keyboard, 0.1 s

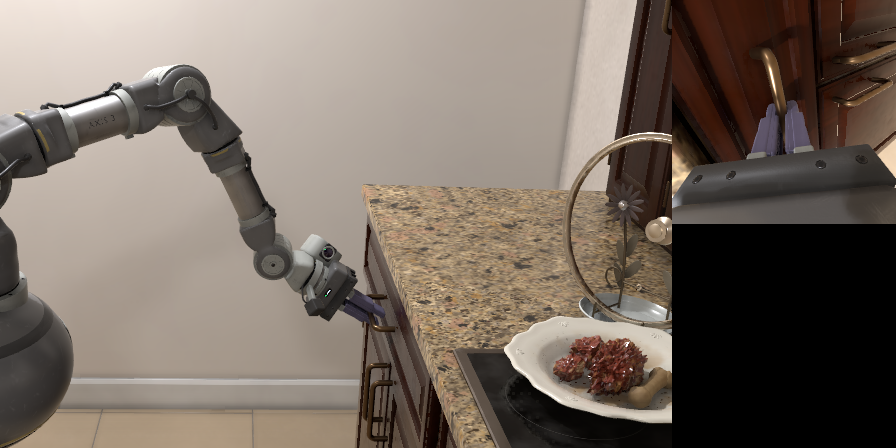R 115 733 1573, 86 51 8, -50 86 -5, 11. Camera 785, 2 33 94, 100 -6 0

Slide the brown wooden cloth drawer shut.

> d1 x11
